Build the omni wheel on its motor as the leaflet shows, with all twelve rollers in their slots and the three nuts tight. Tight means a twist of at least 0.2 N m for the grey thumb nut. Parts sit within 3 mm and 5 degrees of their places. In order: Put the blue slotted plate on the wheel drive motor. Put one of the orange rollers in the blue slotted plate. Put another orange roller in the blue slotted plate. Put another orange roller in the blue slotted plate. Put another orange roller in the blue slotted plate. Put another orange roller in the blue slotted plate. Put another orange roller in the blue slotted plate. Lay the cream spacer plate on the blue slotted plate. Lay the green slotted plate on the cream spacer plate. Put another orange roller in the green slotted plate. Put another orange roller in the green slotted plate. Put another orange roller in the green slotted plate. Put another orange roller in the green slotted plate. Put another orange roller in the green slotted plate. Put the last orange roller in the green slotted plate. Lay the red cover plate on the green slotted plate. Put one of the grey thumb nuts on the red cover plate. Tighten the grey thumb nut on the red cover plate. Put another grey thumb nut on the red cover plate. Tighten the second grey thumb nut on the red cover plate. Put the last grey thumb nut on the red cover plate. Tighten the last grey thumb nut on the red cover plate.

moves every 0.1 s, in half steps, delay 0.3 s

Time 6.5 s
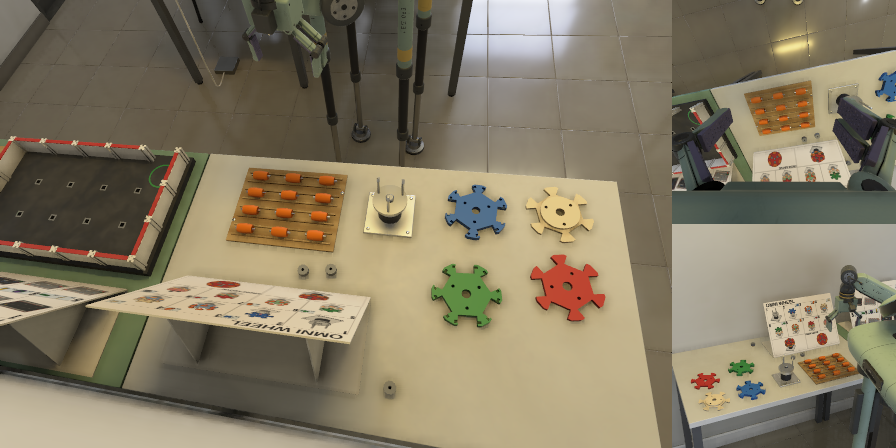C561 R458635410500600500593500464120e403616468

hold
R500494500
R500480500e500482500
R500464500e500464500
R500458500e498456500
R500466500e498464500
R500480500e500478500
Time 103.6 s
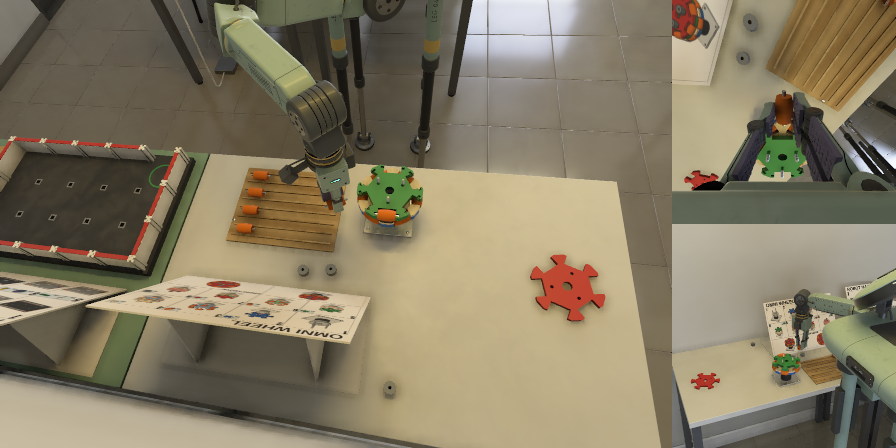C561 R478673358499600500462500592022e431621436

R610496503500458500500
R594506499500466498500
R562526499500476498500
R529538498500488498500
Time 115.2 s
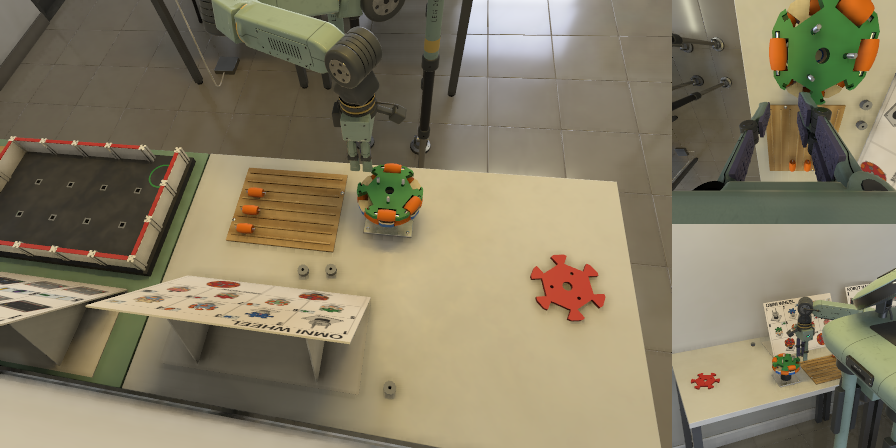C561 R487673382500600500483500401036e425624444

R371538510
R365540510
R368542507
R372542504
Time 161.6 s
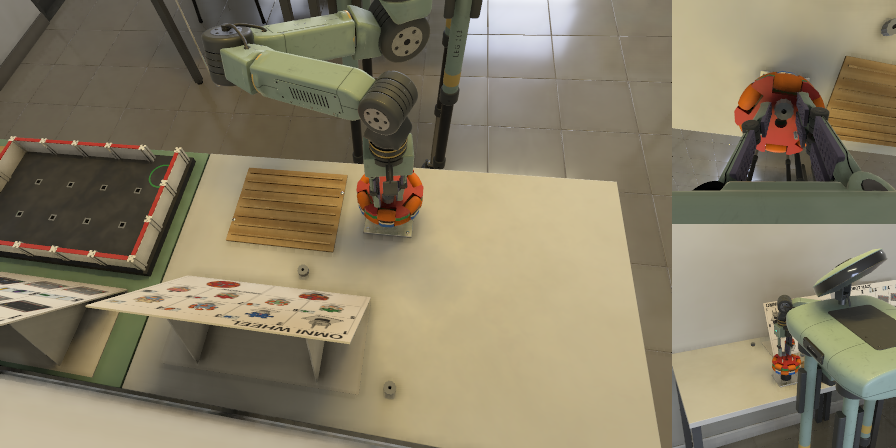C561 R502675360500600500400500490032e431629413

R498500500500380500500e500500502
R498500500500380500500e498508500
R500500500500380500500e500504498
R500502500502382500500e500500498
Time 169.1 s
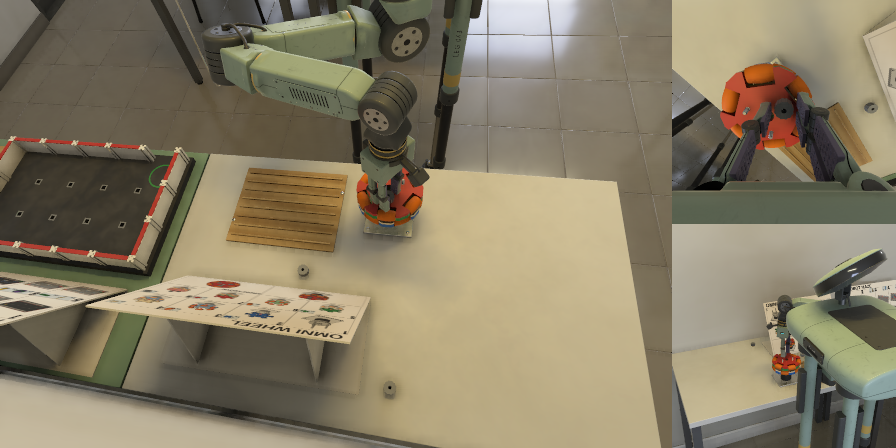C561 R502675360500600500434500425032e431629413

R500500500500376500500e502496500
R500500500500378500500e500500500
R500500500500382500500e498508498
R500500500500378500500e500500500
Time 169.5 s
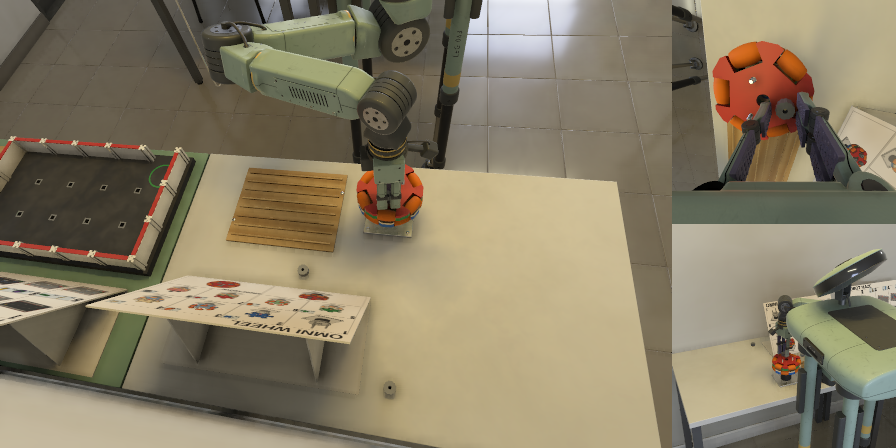C561 R502676360500600500515500401032e431628414

R500500500500378500500e500504498
R500498500500380500500e502494500
R500500498500378500500e500502498
R498500498500378502500e502492500
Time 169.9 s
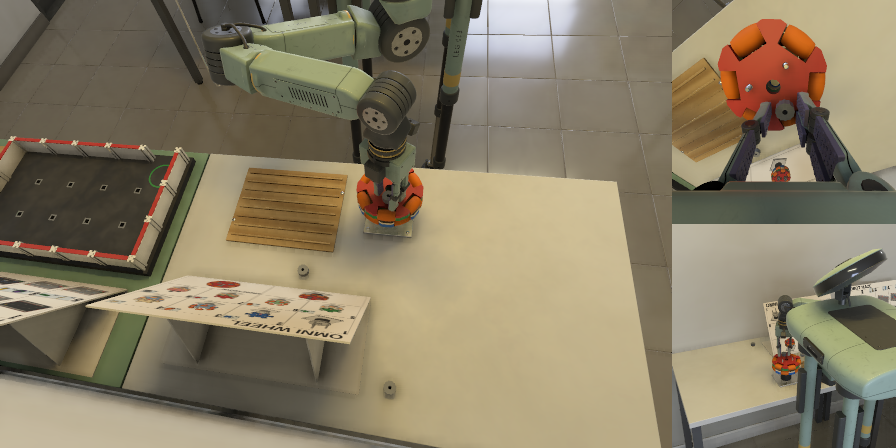C561 R502676360500600500584500445032e430629414

R500500500500380500468
R500500500500408500500e499516494
R502502500500456500500
R500500500
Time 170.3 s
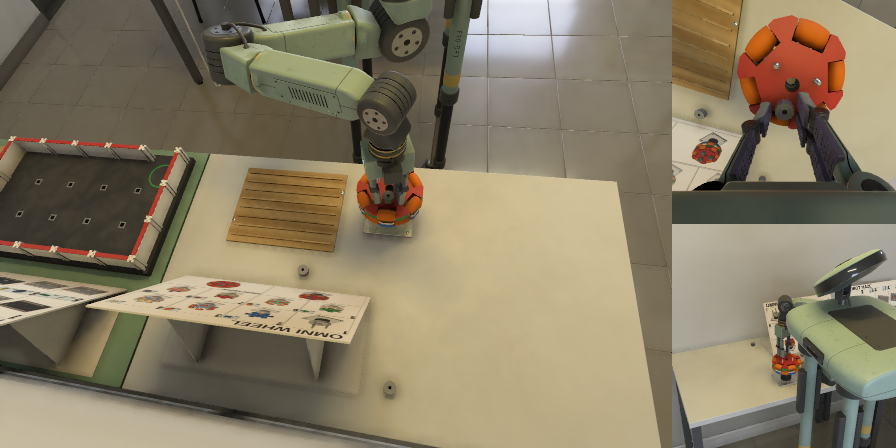C561 R502675360500600500596500529032e431629414

hold
hold
hold
hold
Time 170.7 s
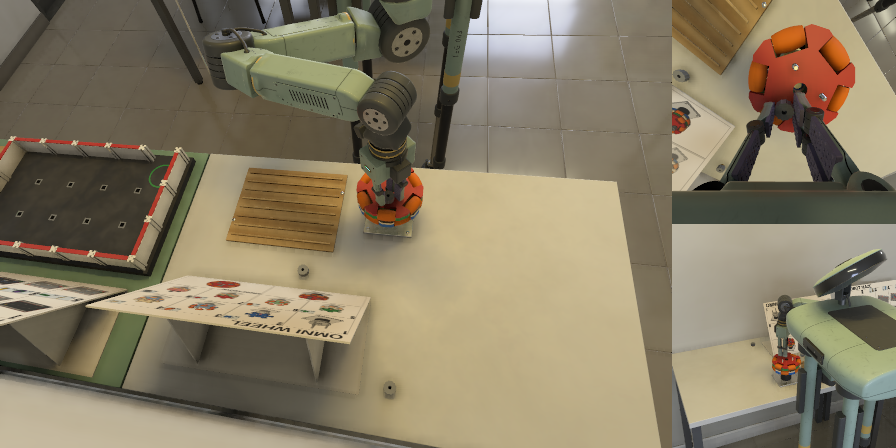C561 R502675360500600500583500556023e430631413

hold
R500500500500530500500
R500500500500576500500
R500500500500610500500
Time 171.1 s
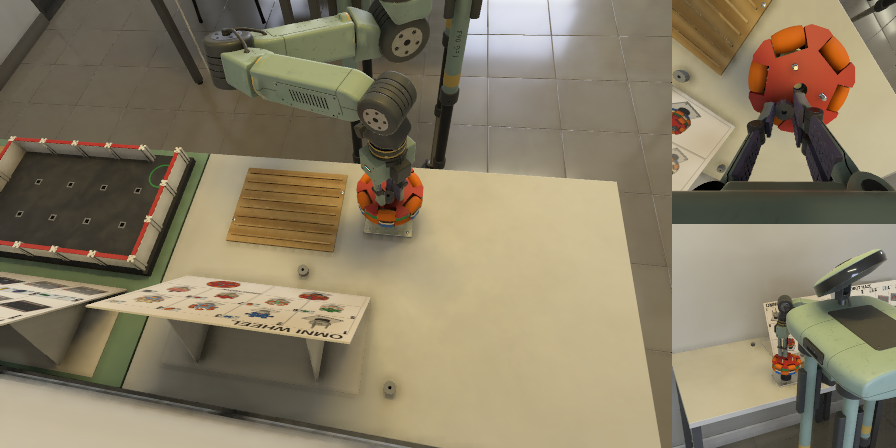C561 R502675360500600500583500556023e430631413

R500500500500618500500
R498500500500622500500
R498502500500622500500e512444521
R498502500500622500500e506470511
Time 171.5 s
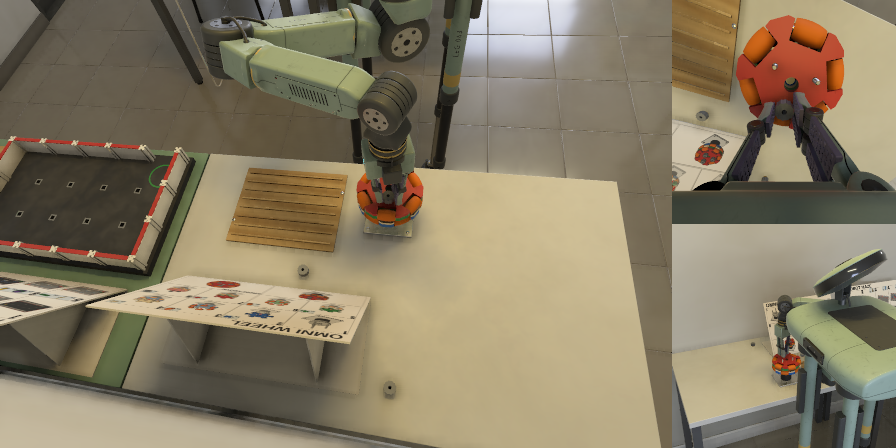C561 R502676360500600500600500504023e431626415

R500502500500622500500e503488505
R500502500500622500500e500504498
R500502502500620500500e498506500
R500500502500622500500e498504500
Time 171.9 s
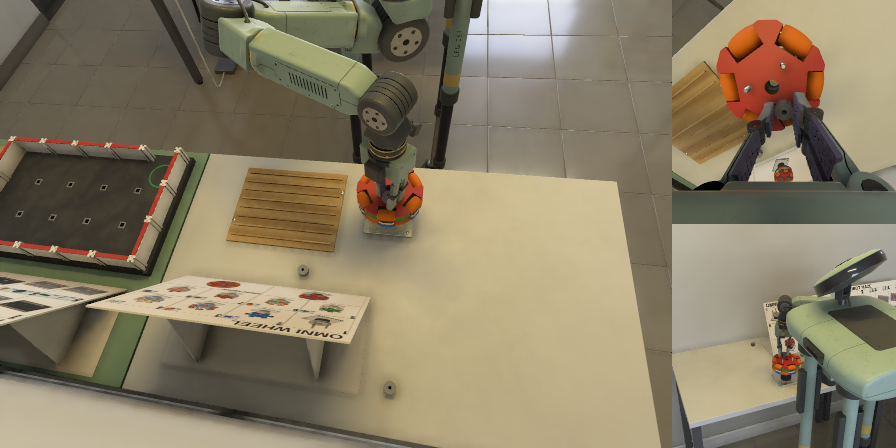C561 R502676360500600500568500426023e433617418

R498500502500622500500e502498500
R498500502500622500500e502496502
R498500502500622500500e498506500
R498500502500618500500e500500500
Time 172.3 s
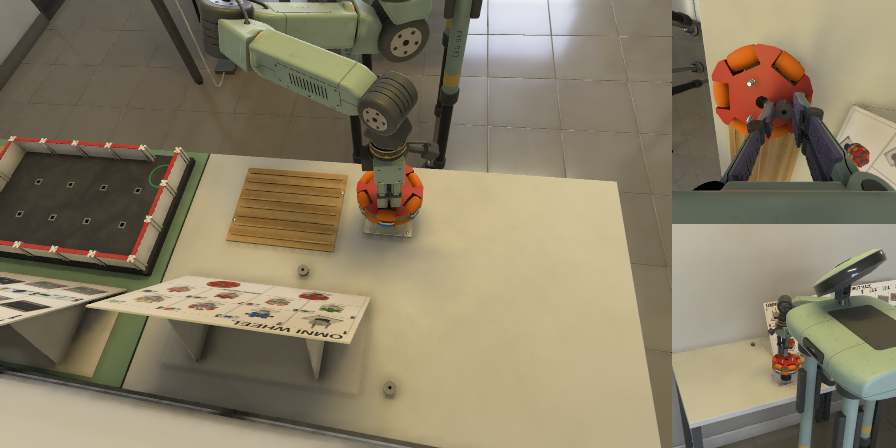C561 R502676360500600500489500401023e433617418

R500500502502620500500e498506498
R499500504502620500500e502494502
R499500504502624500500e500502498
R499500504500622500500e500500500
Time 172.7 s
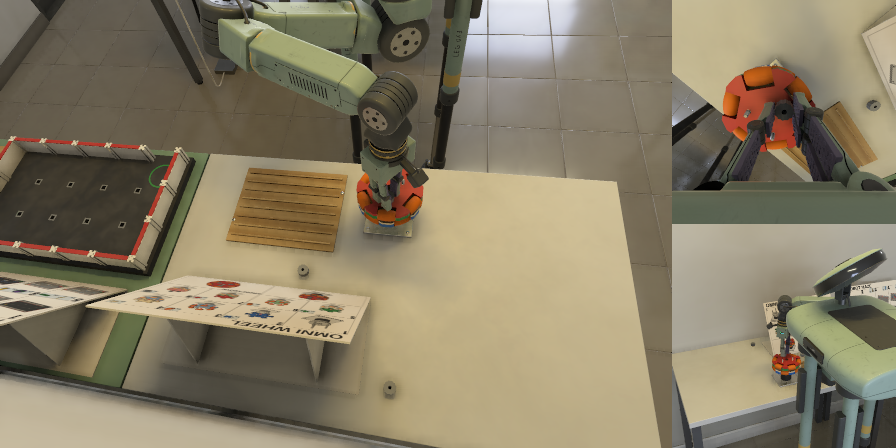C561 R502676360500600500418500443023e433617418

R499500504500620500500e498504500
R499500504502620500500e500496502
R499500504502620498500e500500502
R499500504500618498500e498506502
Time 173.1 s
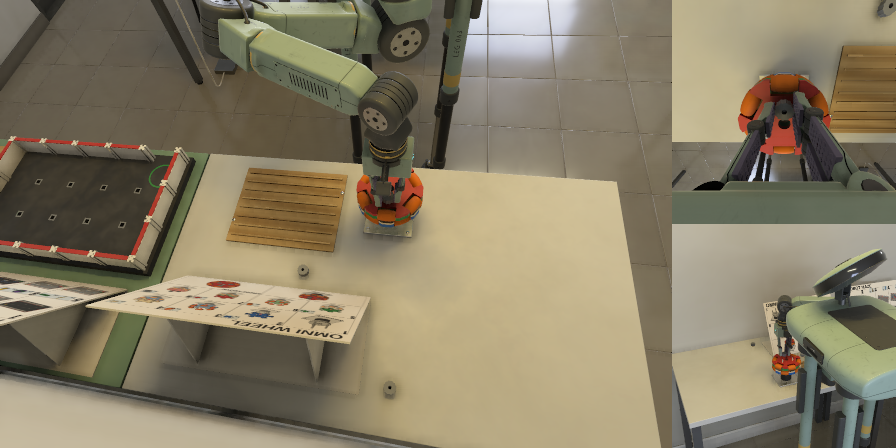C561 R502676360500600499404500527023e433617418

R499500504500620500500e500500502
R499502504500620500500
R501502504500622500500e503490505
R501502504500590500500
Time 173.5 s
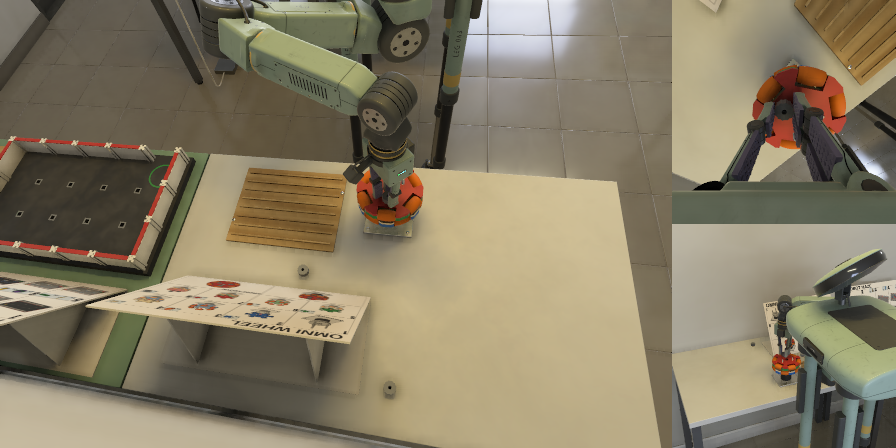C561 R502676360500600500457500590023e433617418

R502502502500546500500
hold
hold
R500500500500500500500
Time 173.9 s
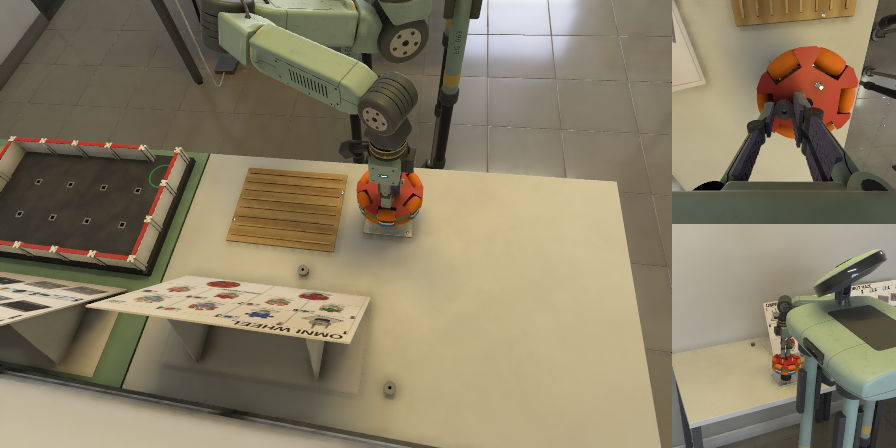C561 R502676360500600499528501596023e433615419

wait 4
R500500500500500500515
R500500500500500500509
hold
hold
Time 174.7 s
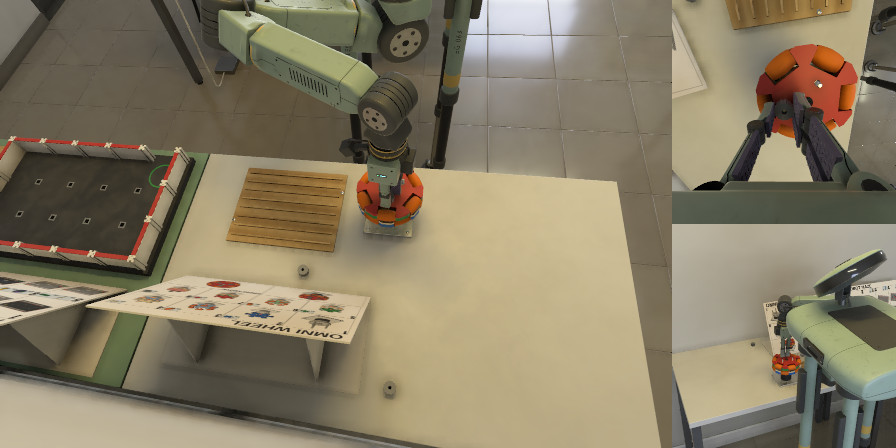C561 R502676360500600500530501596023e434614419

R500500500500478500500
R502500500500432500500
R502500502500394500500
R502500500500380500500e488558479
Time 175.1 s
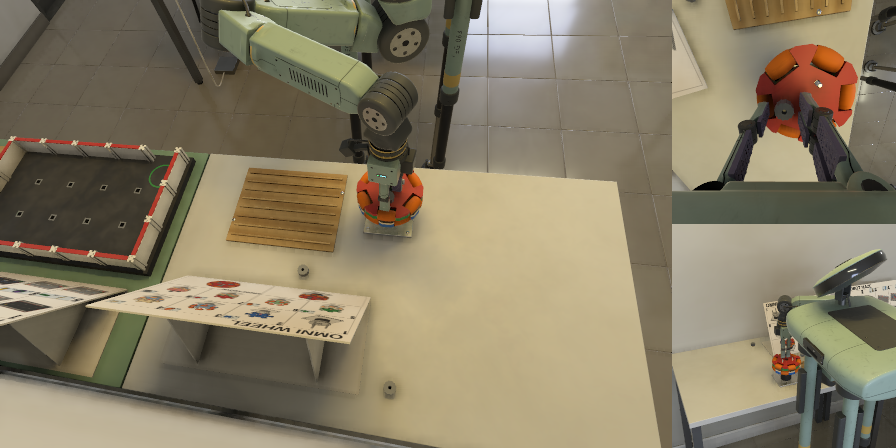C561 R502676360500600500530500596038e434614419

R500500500502378500500
R500502500502380500500
R500502500500378500500e497534487
R500500500500380500500e499512494
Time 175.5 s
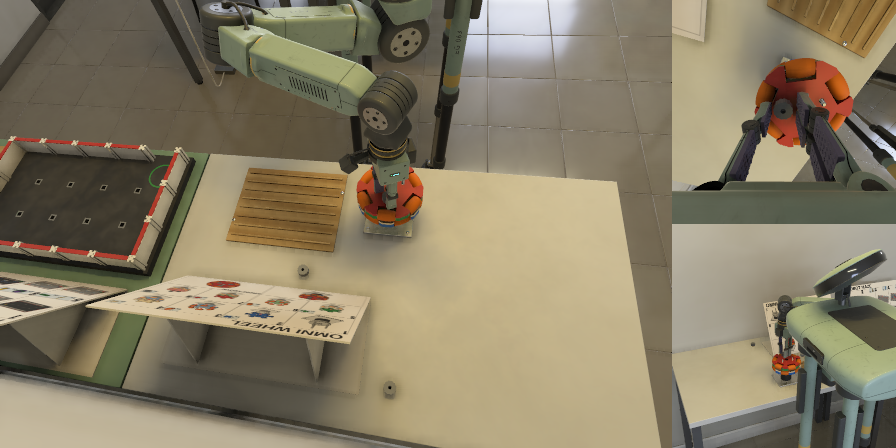C561 R502676360500600499467501594032e432622416

R502500500500378500500e500500498
R502500500500380500500e500498500
R500500500500376500500e500500500
R498500500500378500500e500498502
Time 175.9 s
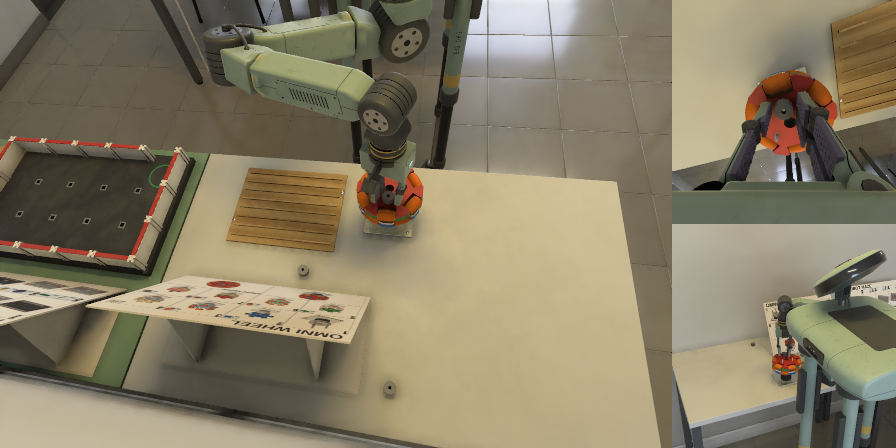C561 R502676360500600500407500537032e431629413

R500500500500380500500e500496502
R500500500500378500500e500498502
R500498500500378500500e498508498
R500500500500378500500e500498502
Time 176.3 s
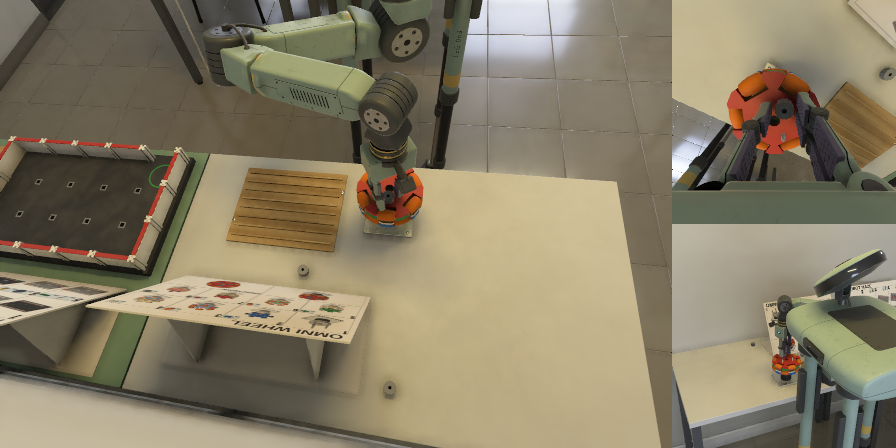C561 R502676360500600500411500454032e431629413

R500500500500380500500e500504498
R498500502500380500500e499498504
R498500500500378500500e500504500
R500500500500378500500e501490504
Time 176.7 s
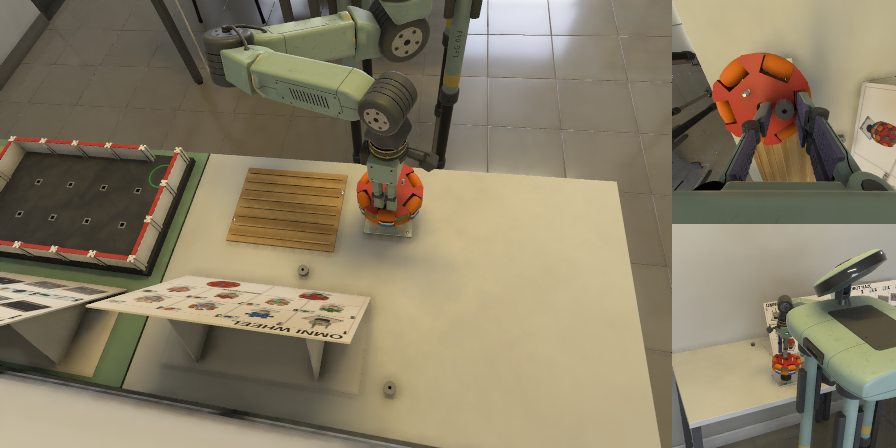C561 R502676360500600500479500402032e431629413

R502500500500380500500e500502498
R500498500500380500500e502494500
R498500500500378500500e498510498
R498500500500380500500e500498502
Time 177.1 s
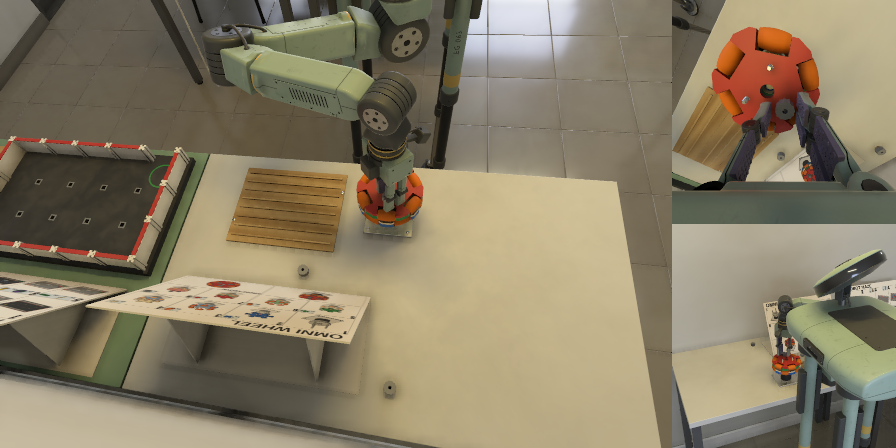C561 R502676360500600500560500420032e431629414

R500500498500380500500e501504496
R500500498500376502500
R502502500500398500468
R500502500500444500500
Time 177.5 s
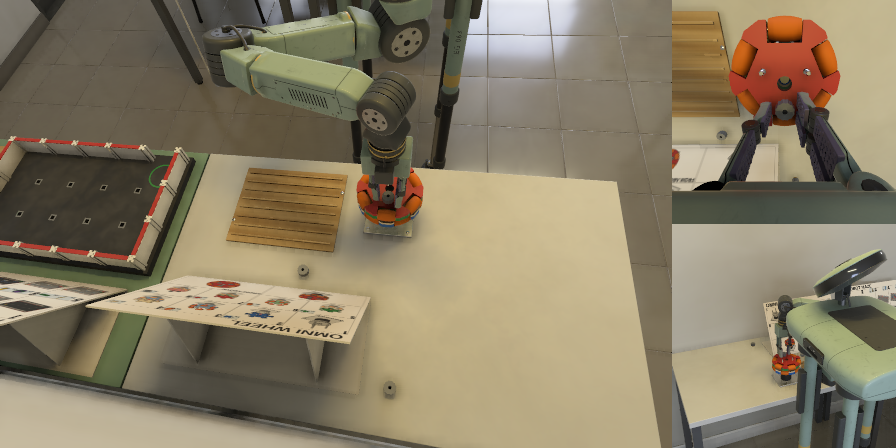C561 R502676360500600500600500493032e430630414

hold
hold
hold
hold
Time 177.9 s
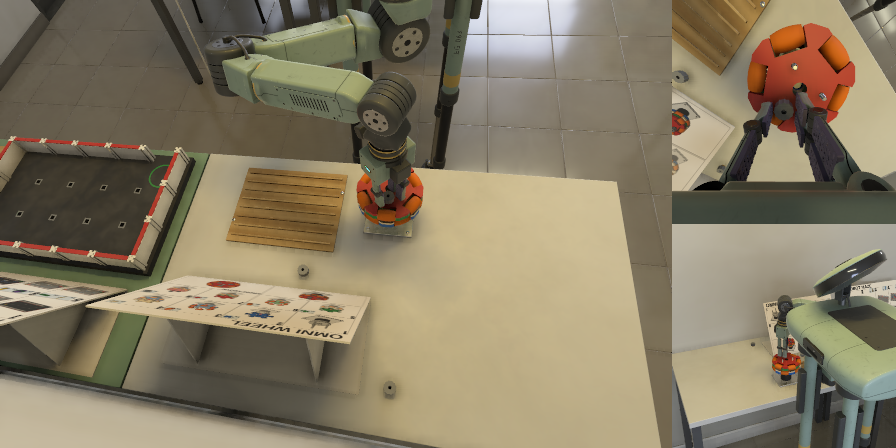C561 R502676360500600500582500557026e430634412

hold
hold
R500500500500522500500
R500500500500566500500
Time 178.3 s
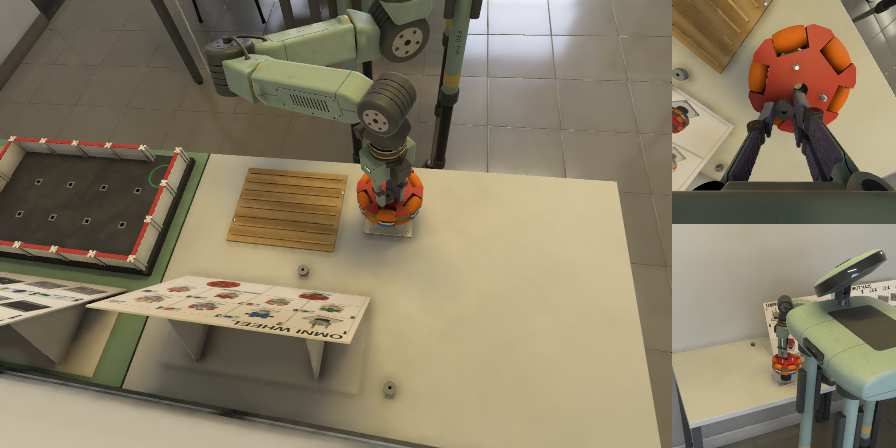C561 R502676360500600500582500557023e430634412

R500500500500604500500
R500500500500618500500e504448519
R500500500500622500500
R500500500500620500500
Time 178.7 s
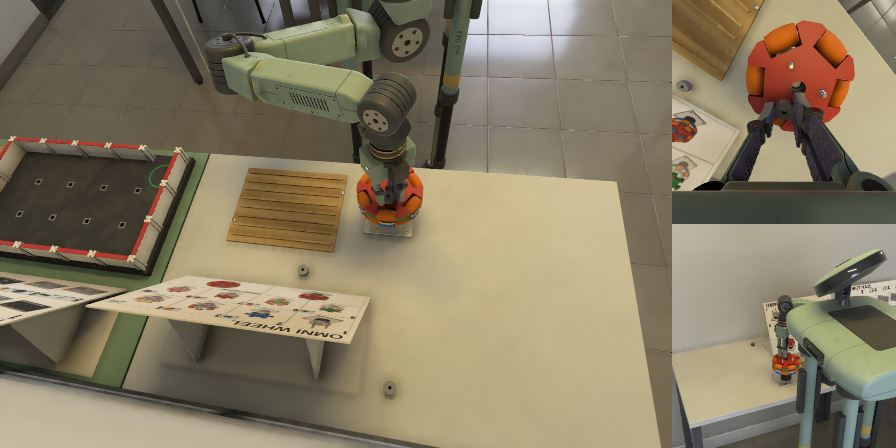C561 R502676360500600500592500539023e430632412

R500498500500620500500
R500498498500618500500e506472509
R500498498500622500500e507478506
R500498498500622500500e502498498
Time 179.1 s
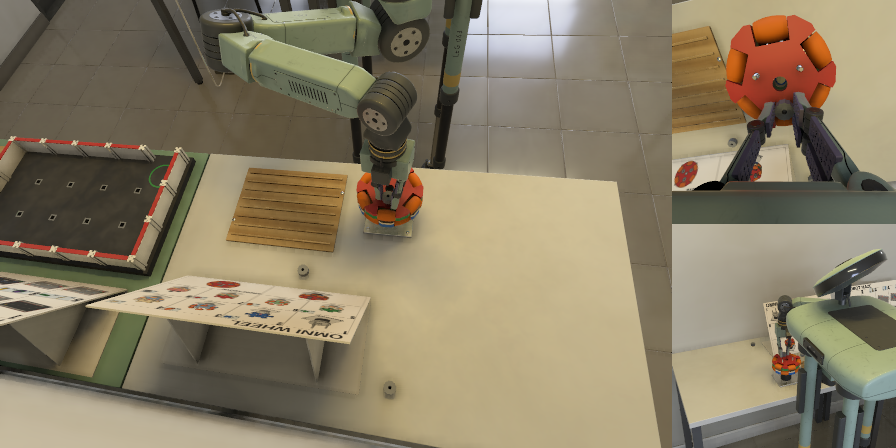C561 R502676360500600500590500457023e432622416

R500498498500620500500e502496500
R500498498500622500500e499506496
R500498498500624500500e501502496
R500500500500622500500e498502500
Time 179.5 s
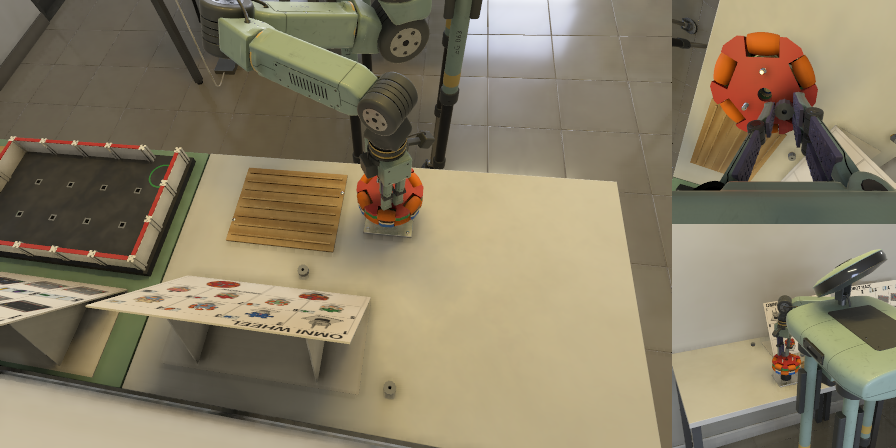C561 R502676360500600500527500404023e433617418

R500500500500622500500e500496502
R498500500500620500500e500498502
R498500502500622500500e498506500
R498500500500622500500e500498502
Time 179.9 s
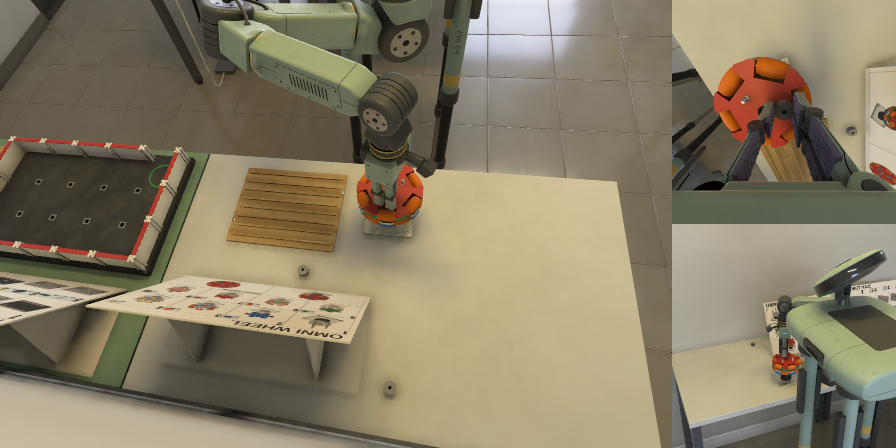C561 R502676360500600500444500417023e433618417

R500500500500622500500e500500500
R498500500500622500500e502496502
R498500500500622500500e498508498
R498500500500620500500e502494502
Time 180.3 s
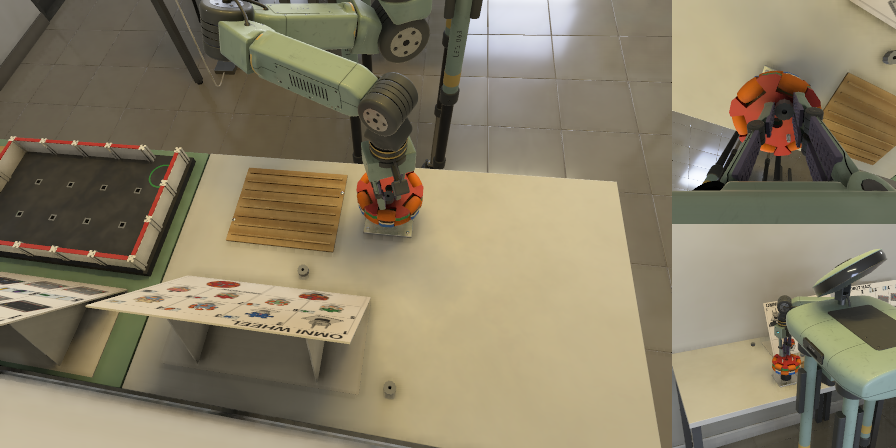C561 R502676360500600500401500488023e433618417

R500500500500620500500e500500500
R500500500500622500500e500498502
R500500500500622500500e498504500
R500500502500620500500
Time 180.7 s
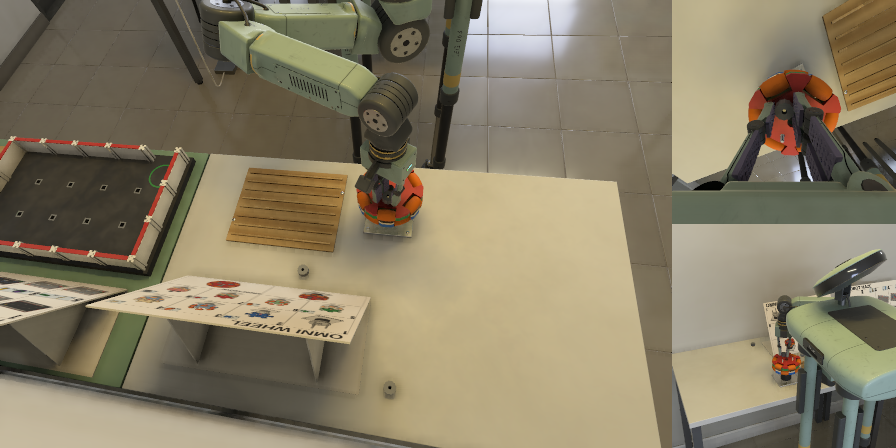C561 R502676360500600500426500568023e433617417

R500500502500600500500e506474511
R500500500500554500500
hold
hold
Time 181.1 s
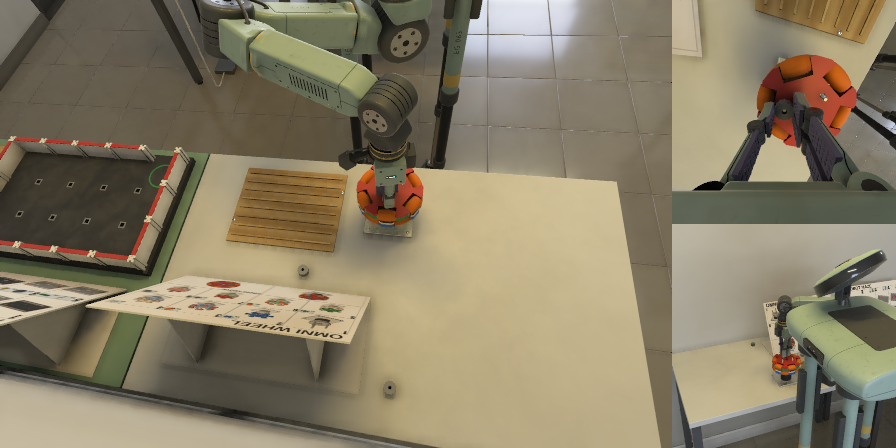C561 R502676360500600500504500600023e433616418

hold
R500500500500500500514
R500500500500500500509
hold
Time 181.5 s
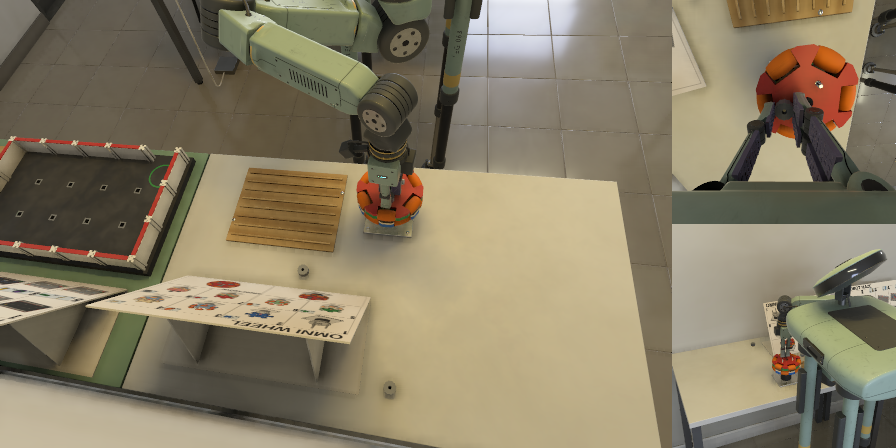C561 R502676360500600500528500596023e434614419

hold
R500500500500478500500
R500500502500434500500
R500500502500396500500
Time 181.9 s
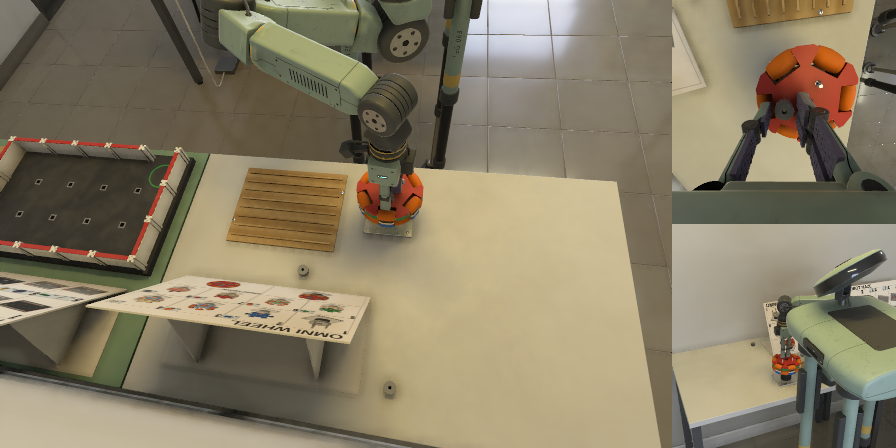C561 R502676360500600500528500596032e434614419

R502500502500384500500
R502500500500382500500e490554479
R502500500500382500500
R500500500500382500500
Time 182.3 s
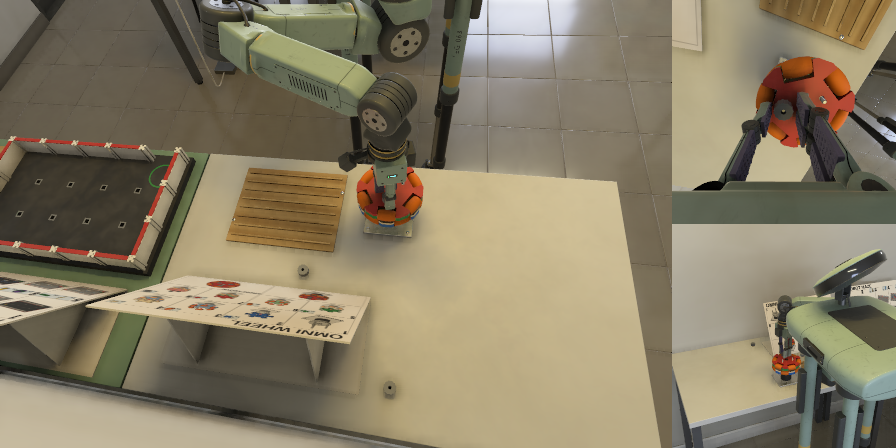C561 R502676360500600500477500597032e432618417

R500500500500382500500e499512494
R500500500500382500500
R500500500500382500500e502494500
R500502500500380500500
